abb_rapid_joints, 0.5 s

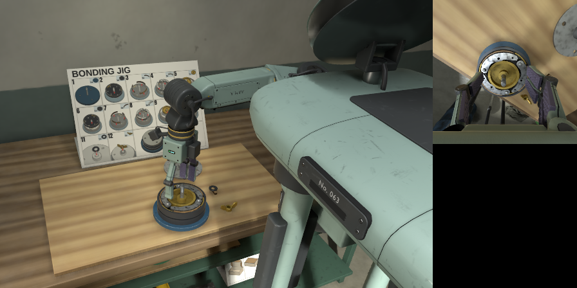R joints 37 108 -73 132 -65 90 57, 495 187 102, 0 0 -100, 67 -74 0, 82. Torso joints 612. Base. Camera -271 462 726, 77 -37 -52, -39 -92 8
MoveAbsJ [36.5,108.5,-72.7,132.4,-64.8,89.5,56.8], vmax, fine, tool0;
g_MoveTo 82.4;
Set_torso [612.3];
Set_base [0.0,0.0,0.0];

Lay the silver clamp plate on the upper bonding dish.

MoveAbsJ [40.0,107.3,-72.5,122.2,-65.8,94.8,44.0], vmax, fine, tool0;
g_MoveTo 61.5;
Set_torso [610.8];
Set_base [-0.1,0.1,0.0];
